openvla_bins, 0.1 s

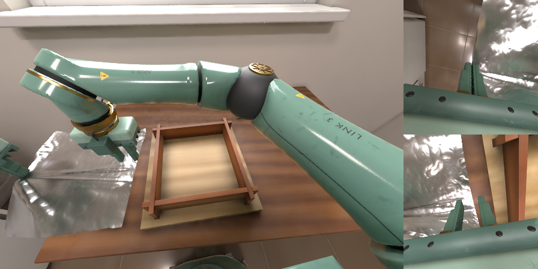R -199 58 362, 0 64 77, 100 -7 6, 28. L -499 102 369, 0 64 77, 100 -7 6, 1. Base. Head -10 50. Camera 375, 0 -64 -77

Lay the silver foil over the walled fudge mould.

128 133 134 128 128 128 64 128 128 128 128 128 128 0 128 128 128 128 128
